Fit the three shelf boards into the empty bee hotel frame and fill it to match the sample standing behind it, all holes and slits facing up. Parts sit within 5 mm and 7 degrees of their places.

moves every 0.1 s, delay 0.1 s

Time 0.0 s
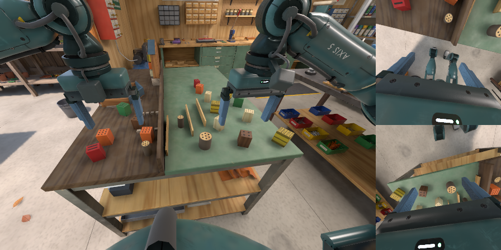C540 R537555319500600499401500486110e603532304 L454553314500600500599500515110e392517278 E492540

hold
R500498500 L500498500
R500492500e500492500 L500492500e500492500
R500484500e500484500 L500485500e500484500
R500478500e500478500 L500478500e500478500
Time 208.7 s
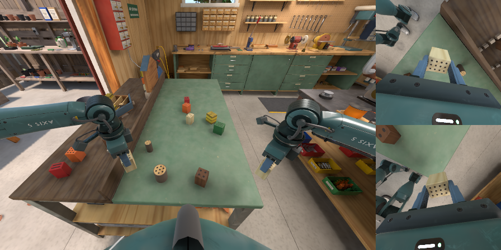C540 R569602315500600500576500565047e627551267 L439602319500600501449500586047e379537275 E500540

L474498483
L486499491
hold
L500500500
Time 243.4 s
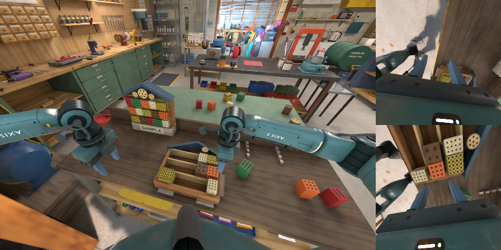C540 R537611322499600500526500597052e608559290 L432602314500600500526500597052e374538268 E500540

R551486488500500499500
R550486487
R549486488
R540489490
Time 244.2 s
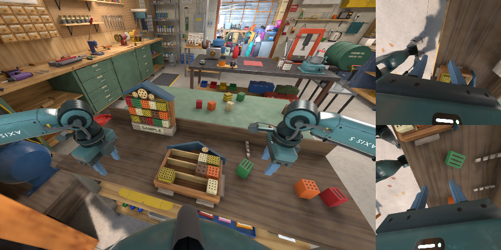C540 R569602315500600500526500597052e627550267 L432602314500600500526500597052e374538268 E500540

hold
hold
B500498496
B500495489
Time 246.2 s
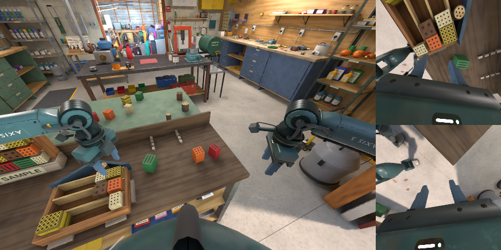C540 R569602315500600500526500597052e631550263 L432602314500600500526500597052e378538272 E500540

B497467416
B497467417
B497468421
B497469424
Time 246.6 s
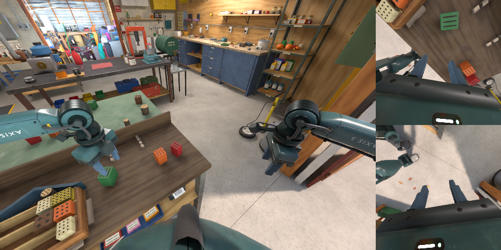C540 R569602315500600500526500597052e630550264 L432602314500600499526500597052e378538271 E500540

B498471429
B498473433
B498476439
B498478445
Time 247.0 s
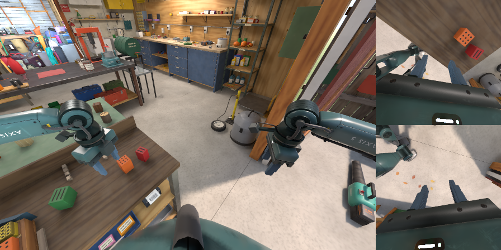C540 R569602315500600500526500597052e629550265 L432602314500600499526500597052e377538270 E500540

B499481452
B500483459
B500487467
B500490475
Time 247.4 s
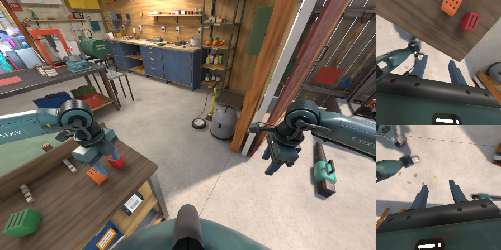C540 R569602315500600500526500597052e628550266 L432602314500600500526500597052e375538269 E500540

B499493483
B500496491
B503499493
B513500486
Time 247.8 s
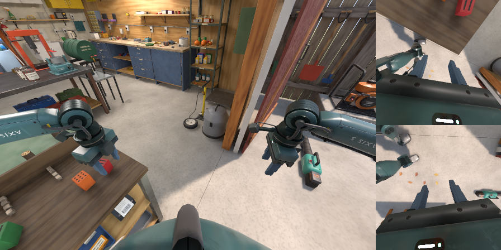C540 R569602315500600500526500597052e627550268 L432602314500600500526500597052e374538269 E500540

B526498471
B539496456
B550494444
B558493435
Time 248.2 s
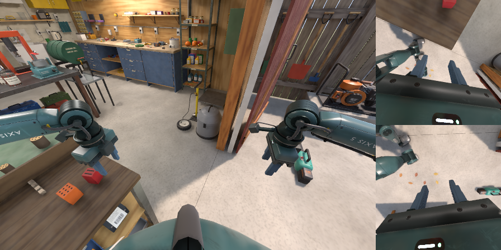C540 R569602315500600500526500597052e629550268 L432602314500600500526500597052e376538274 E500540

B563492429
B564491427
B564491426
B562492429
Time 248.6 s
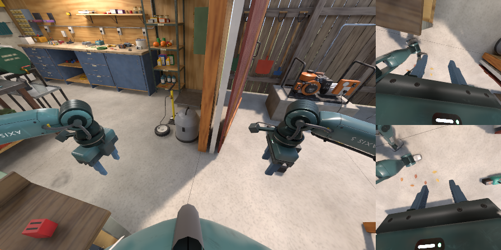C540 R569602315500600500526500597052e629550267 L432602314500600500526500597052e376538275 E500540

B555493437
B547495447
B536496459
B523498473
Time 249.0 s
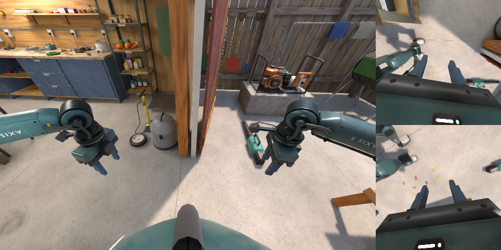C540 R569602315500600500526500597052e628550267 L432602314500600499526501597052e375538271 E500540

B510499488
B503500500
B505500507
B510500512
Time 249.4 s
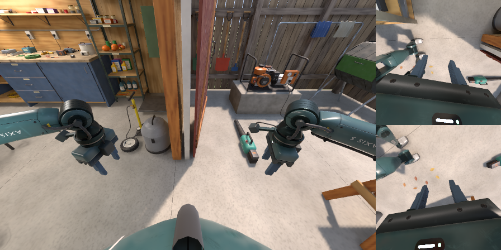C540 R569602315500600500526500597052e627550269 L432602314500600500526500597052e374538268 E500540

B516499517
B521499522
B525499527
B530500533
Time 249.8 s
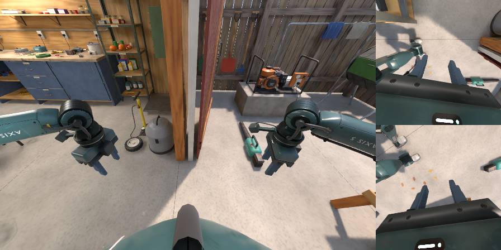C540 R569602315500600500526500597052e627550271 L432602314500600500526500597052e374538268 E500540

B534500537
B538499542
B541499546
B546500552
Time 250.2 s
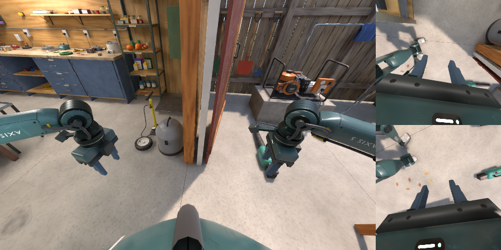C540 R569602315500600500526500597052e627550272 L432602314500600500526500597052e374538268 E500540

B550500556
B554500560
B556500563
B560501567
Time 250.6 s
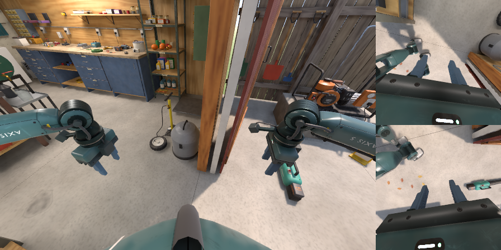C540 R569602315500600500526500597052e626550274 L432602314500600500526500597052e373538268 E500540

B562501570
B565501572
B568501576
B570501579
